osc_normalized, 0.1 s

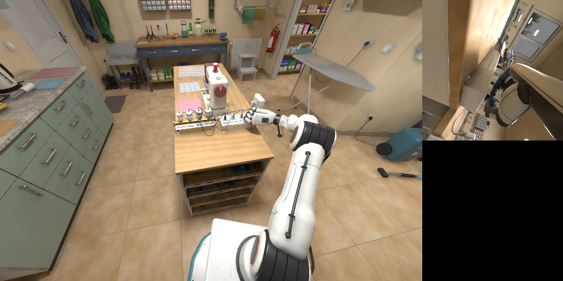R 872 26 82, 88 42 -23, -42 91 4, 0, tips 25 52 155, 27 78 157, 10 64 90, -14 61 80, -31 60 72. Camera 21 168 686, 67 11 -74, 16 -99 0

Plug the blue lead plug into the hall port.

[0.000, 0.000, -0.005, 0.000, 0.000, 0.000, 0.99, 0.004, 0.013, -0.007, 0.005, -0.013, -0.006, 0.000, 0.000, 0.000, 0.000, 0.000, 0.000, 0.000, 0.000, 0.000]
